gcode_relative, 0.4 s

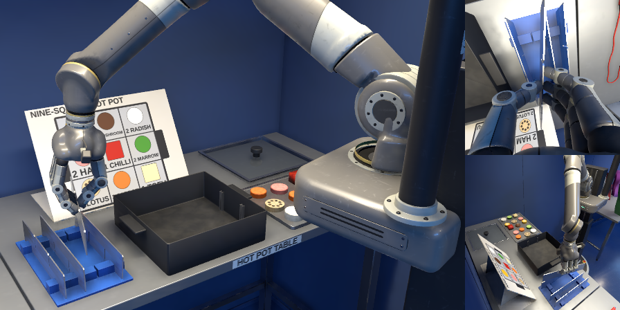R 649 281 155, 6 10 -99, 48 87 11, 0, tips 0 -11 176, 30 8 179, 0 10 178, -30 10 178. Base. Camera -329 878 725, 61 -70 -38, -75 -67 3

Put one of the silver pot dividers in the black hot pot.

G91 G1 X-9.5 Y-42.8 Z18.5 A0.1 B0.0 C-16.4 S0.0
